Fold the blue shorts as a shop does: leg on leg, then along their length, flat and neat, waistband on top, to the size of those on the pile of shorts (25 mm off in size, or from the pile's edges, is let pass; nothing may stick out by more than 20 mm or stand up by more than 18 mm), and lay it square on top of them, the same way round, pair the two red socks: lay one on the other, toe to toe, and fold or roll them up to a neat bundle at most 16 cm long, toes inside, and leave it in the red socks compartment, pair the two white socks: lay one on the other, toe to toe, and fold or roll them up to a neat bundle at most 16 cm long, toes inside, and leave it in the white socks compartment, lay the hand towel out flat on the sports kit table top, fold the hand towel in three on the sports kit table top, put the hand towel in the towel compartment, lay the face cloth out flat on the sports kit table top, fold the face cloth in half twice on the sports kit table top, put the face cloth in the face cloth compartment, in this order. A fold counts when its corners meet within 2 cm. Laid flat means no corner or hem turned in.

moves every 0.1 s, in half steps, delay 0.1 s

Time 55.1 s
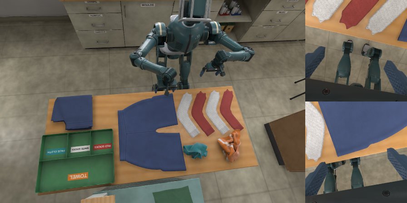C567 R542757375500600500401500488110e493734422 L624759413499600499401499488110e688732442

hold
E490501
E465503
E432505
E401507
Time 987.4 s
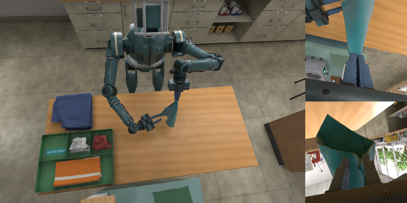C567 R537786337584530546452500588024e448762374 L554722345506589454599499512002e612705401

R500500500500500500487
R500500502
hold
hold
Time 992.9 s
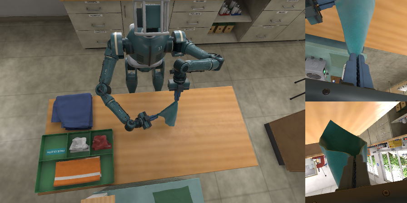C567 R530784338583539540456500590003e439760374 L554722345506589454599500512002e612705401

R454480498489510521500
R456476497491510521500
R458474497491512521500
R460472497491512521500
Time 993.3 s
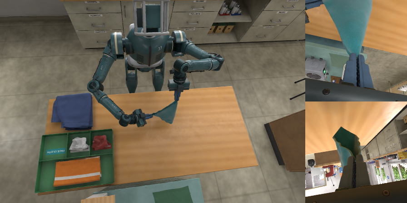C567 R521779338579554530464500593003e427753376 L554722345506589454599500512002e612705401

R464468500494510519500
R472472501494508515500
R480480500497506512500
R488490499
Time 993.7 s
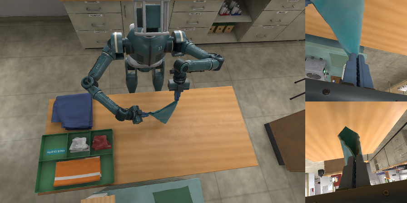C567 R514774338573565522470501596003e420745377 L554722345506589454599500512002e612705401

hold
R500500500
R502500500498500502500
hold
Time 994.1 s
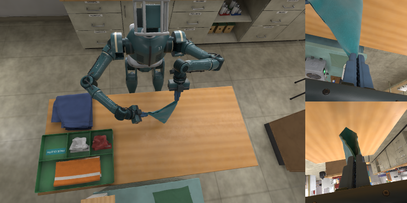C567 R513773337572566521471500596003e419743377 L554722345506589454599499512002e612705401

R500500500500500500500
hold
R500500500
hold
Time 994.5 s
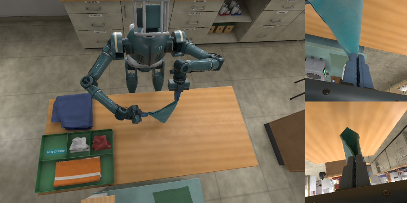C567 R513773337571567521471500596003e419743377 L554722345506589454599499512002e612705401

hold
hold
hold
hold
hold
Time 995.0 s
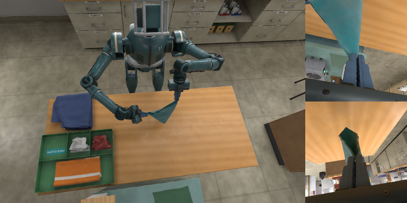C567 R513773337571567521471500596003e419743377 L554722345506589454599499512002e612705401

hold
hold
R498500500500500500509
R498502500
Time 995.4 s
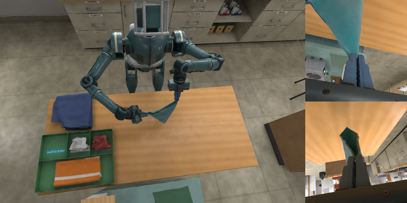C567 R513773337571567521471500596004e419743377 L554722345506589454599499512002e612705401

R496504498500500500509
R496504498
hold
hold
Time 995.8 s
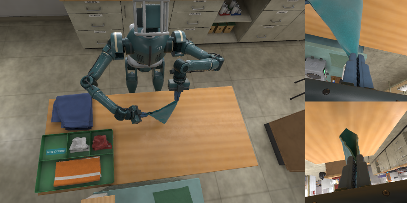C567 R513773337571567522471500596005e419743377 L554722345506589454599499512002e612705401

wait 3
R500502498
R498504498
hold
R498502500
R498502500
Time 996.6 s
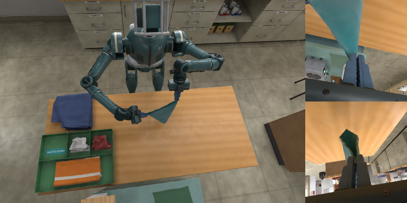C567 R512774337571567522471500596005e419744377 L554722345506589454599499512002e612705401

hold
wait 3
R500502500
R498504500
R496504500
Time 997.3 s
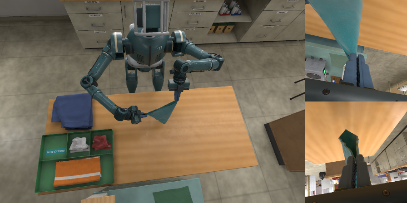C567 R512774337571567521471500596005e419744378 L554722345506589454599500512002e612705401

R496504500
hold
R498502500
hold
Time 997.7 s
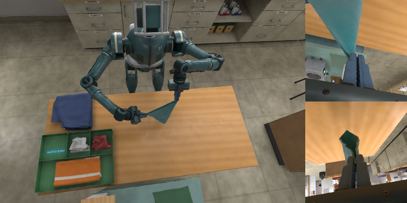C567 R511775337571567521471500596005e418744378 L554723345506589454599500512002e612705401

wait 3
R508506501500498496500
R518510500503496492500
R530514500503494490500
R538516501503492488500
